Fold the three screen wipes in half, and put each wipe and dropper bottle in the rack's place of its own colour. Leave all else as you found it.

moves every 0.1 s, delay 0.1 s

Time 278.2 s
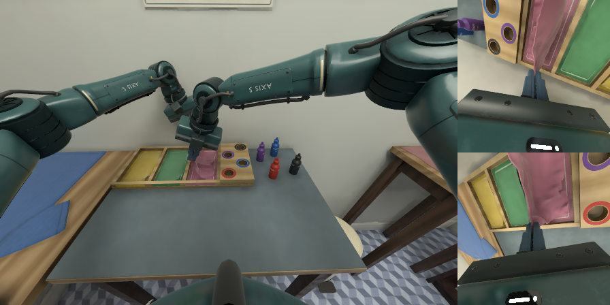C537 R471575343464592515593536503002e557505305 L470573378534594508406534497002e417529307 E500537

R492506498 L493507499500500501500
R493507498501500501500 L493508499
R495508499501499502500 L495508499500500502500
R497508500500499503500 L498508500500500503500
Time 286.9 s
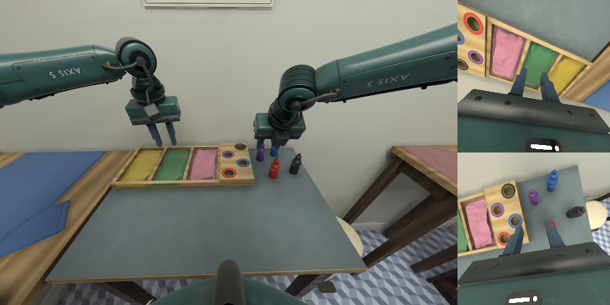C537 R531567348499588548600501502048e592493286 L453562344500599510402502480029e397515292 E500537

R523501504503500499500 L483498479499497500500
R523501504503500500500e521512493 L484498478499497500500
R523503505503500500500e524518495 L485499477500497500500
R524505505503500500500 L486499476500498500500
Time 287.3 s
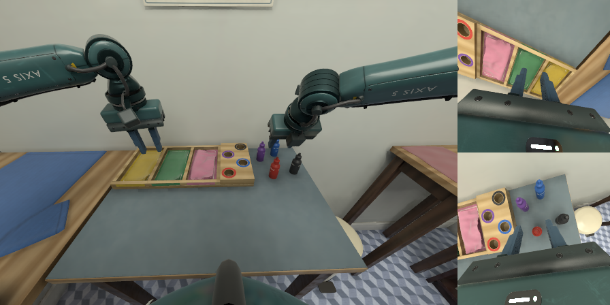C537 R539567350499586552600500502048e601497283 L447561336500600510403502476029e389516284 E500537

R523507505502500500504e520517493 L486499476500497499500
R523507504502500500500 L486499475499497499500
R524507504502501500500e519519492 L486498475499497500500
R522506504502500500500e518520492 L487498478
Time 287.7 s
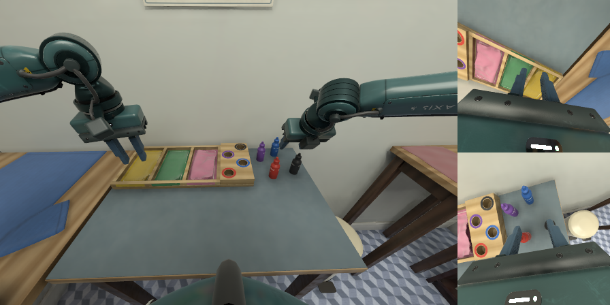C537 R551570352499583555600500502052e610505280 L440561324500599510404503472029e381519276 E500537

R519506503502500500500 L489499481500498500500
R515505502 L492500485500498500500
R510503501 L495500489499498500500
R505502501 L497501495
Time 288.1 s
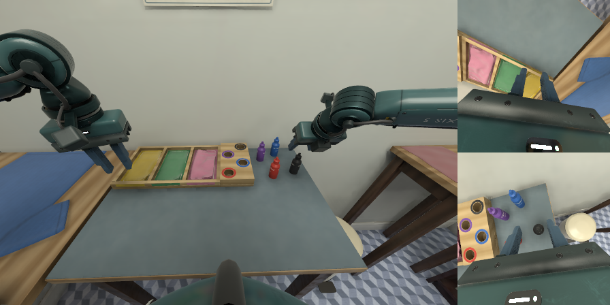C537 R558572353499582557600500501052e616511277 L436560316500599510405503469029e376521269 E500537

R502501501 L499500499
L500500500500500500500
hold
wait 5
R499503500
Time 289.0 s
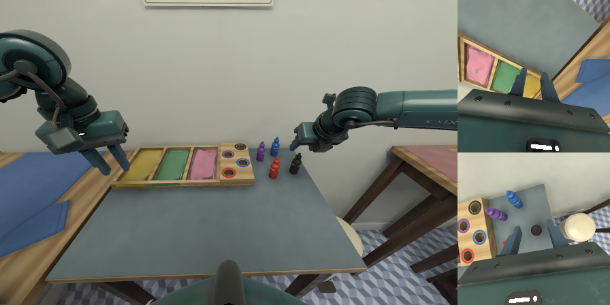C537 R559572354499582557600500501052e617512276 L436560315500600510405503469029e376521268 E500537

R499506500500500500503
R499510500
R500513500500500500496e501509504
R500516500
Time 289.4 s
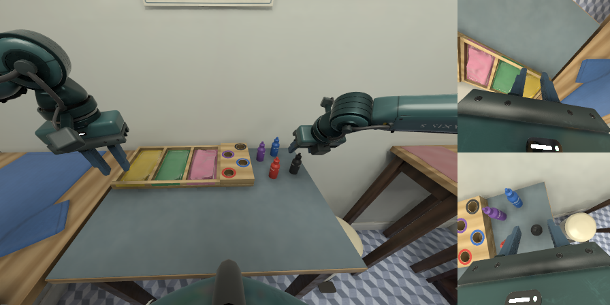C537 R559574354499582557600500501055e617513277 L436560315500600510405503469029e376521268 E500537

R500518501
R500518501500500500496
R500518501
R499517501
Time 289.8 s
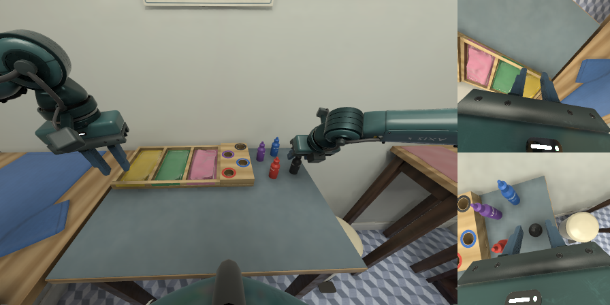C537 R559583354499582557600500501046e617516279 L436560315500600510405503469029e376521268 E500537

R499514501
R500511500
R500508500
R500504500500500500503
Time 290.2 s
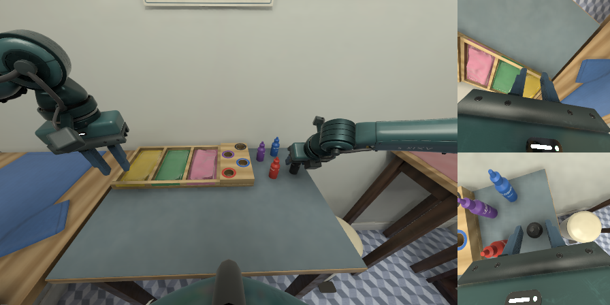C537 R558588354499582557600500501046e617519281 L436560315500600510405503469029e376521268 E500537

hold
R500500500500500500496
hold
R500500500500500500496
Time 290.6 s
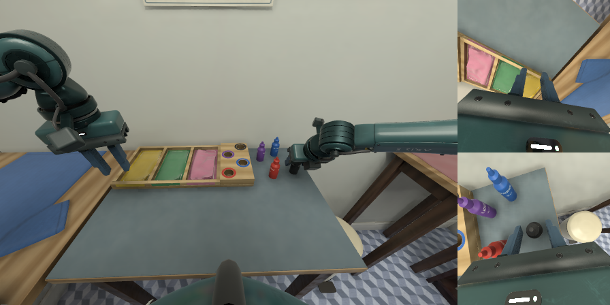C537 R558589354499582557600500501048e617520281 L436560315500600510405503469029e376521268 E500537

R500500500500500500496
R500500500500500500496
R500500500500500500496
R500500500500500500496
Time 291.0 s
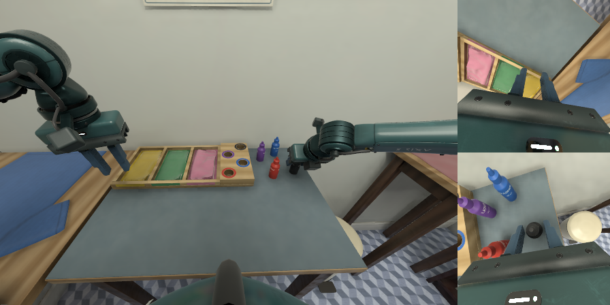C537 R558589354499582557600500501037e617520281 L436560315500600510405503469029e376521268 E500537

R500500500500500500496
R500500500500500500496
R500500500500500500496
R500500500500500500496
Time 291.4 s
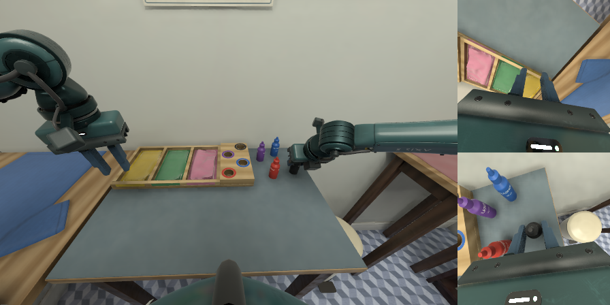C537 R558589354499582557600500501030e617520281 L436560315500600510405503469029e376521268 E500537

R500500500500500500496
hold
R500500500500500500496
hold
R500500500500500500505
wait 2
R500496500
R499492500
R499486500
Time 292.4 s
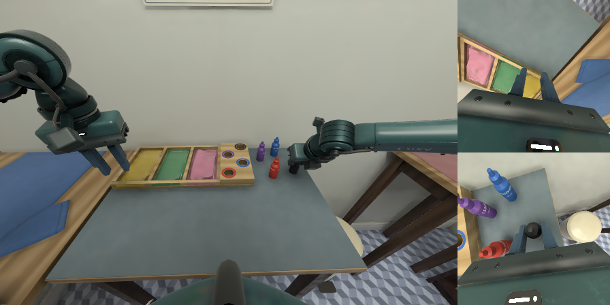C537 R558588354499582557600500501029e617519281 L436560315500600510405503469029e376521268 E500537

R499482501501500499500
R498478501
R496476502
R492475505
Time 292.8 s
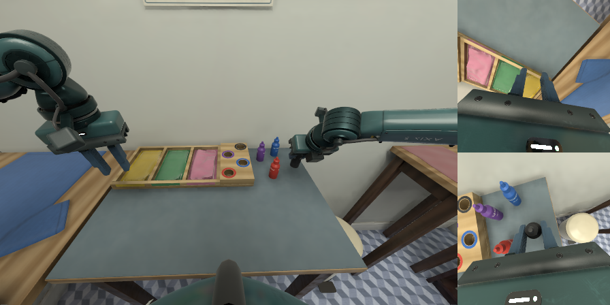C537 R558580355500582557600499501029e617517280 L436560315500600510405503469029e376521268 E500537

R488476508
R486479510
R485482510
R484484510
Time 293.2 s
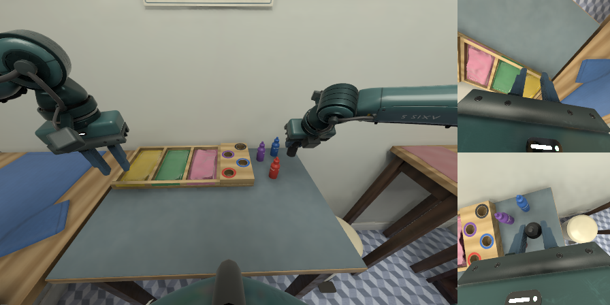C537 R553570358500582557600499501029e613513282 L436560315500600510405503469029e376521268 E500537

R483485510
R481487511
R479490512
R478493513
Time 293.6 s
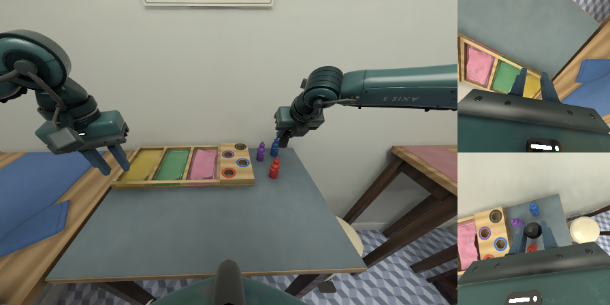C537 R546565362500582557600499501029e607509287 L436560315500600510405503469029e376521268 E500537

R478495513e478493514
R478498513
R477500514
R477502514
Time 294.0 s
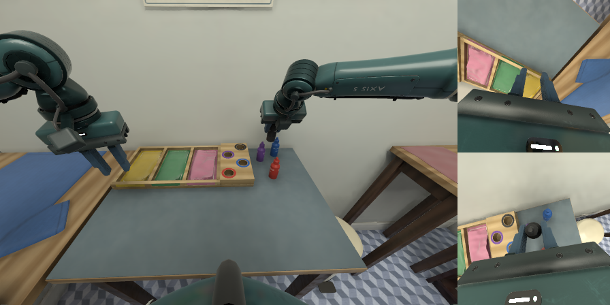C537 R535563368500582557600499501029e597507293 L436560315500600510405503469029e376521268 E500537

R477502514
R477502514
R478503514
R479504513
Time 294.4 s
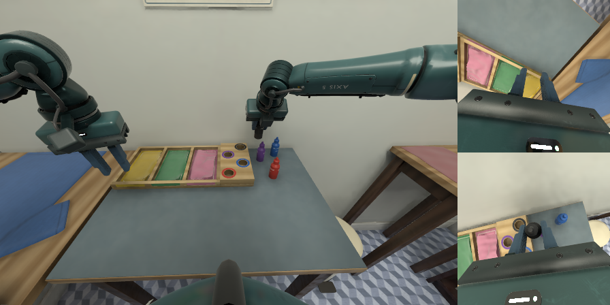C537 R525564374500582557600499501029e587508299 L436560315500600510405503469029e376521268 E500537

R479505512
R479509512
R480514512
R483518510e480508508
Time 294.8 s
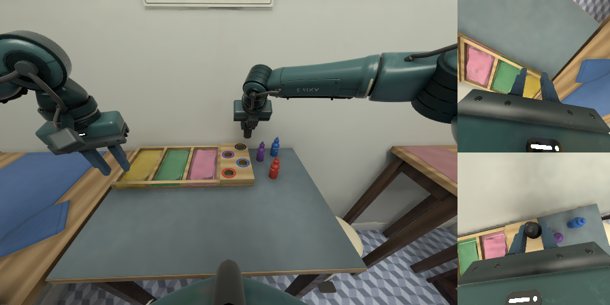C537 R518567379500582557600499501029e578510304 L436560315500600510405503469029e376521268 E500537

R487520508 Le500497498
R492520504
R497518501
R499515500
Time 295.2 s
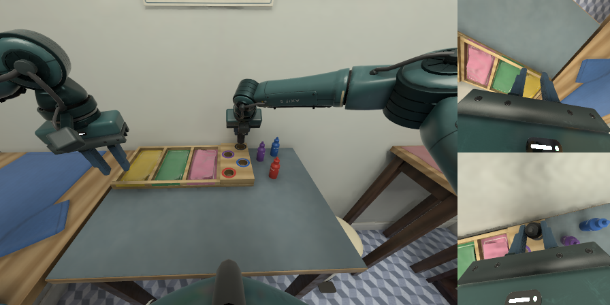C537 R512575382500582557600499501029e571514307 L436560315500600510405503469029e376520268 E500537

R500511500
hold
R501502500
hold
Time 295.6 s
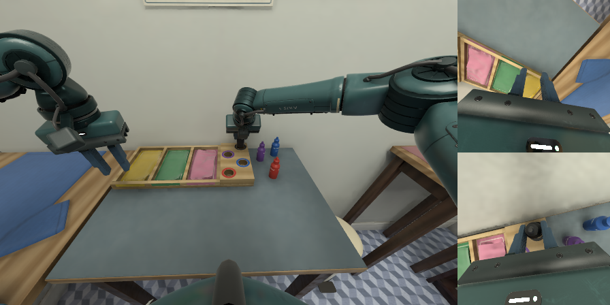C537 R512579382500582557600499501029e571516308 L436560315500600510405503469029e376520268 E500537

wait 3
R500501500
R500503501
R500505501
R500505500
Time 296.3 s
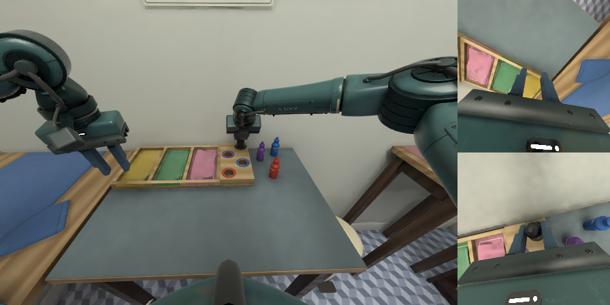C537 R512580382500582557600499501029e571516308 L436560315500600510405503469029e376520268 E500537

R500505500
R501499500
R500496500
hold
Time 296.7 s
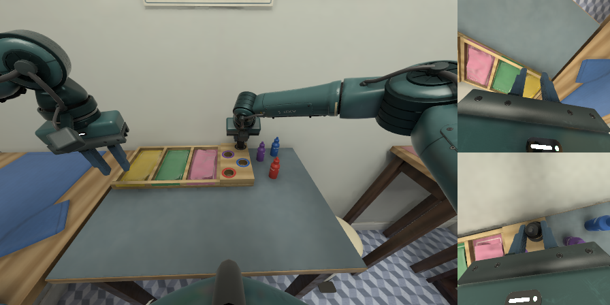C537 R512582382500582557600499501029e571517308 L436560315500600510405503469029e376520268 E500537

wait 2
R500500500
hold
R500499499
hold
R501499499
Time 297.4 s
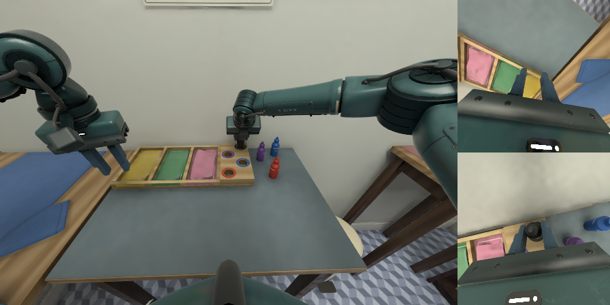C537 R512581382500582557600499501029e571517308 L436560315500600510405503469029e376520268 E500537

R501501499
R501503499
R500506499
R500506500
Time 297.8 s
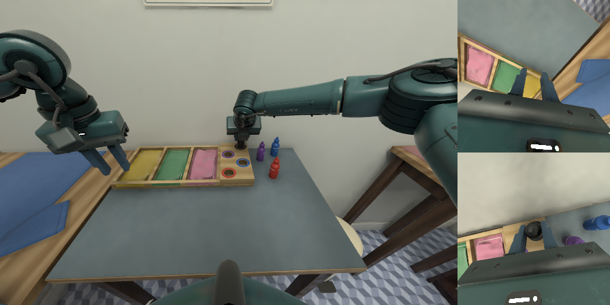C537 R512581382500582557600499501029e571517308 L436560315500600510405503469029e376520268 E500537

R500506500
R500505500
R500506500
R499505501
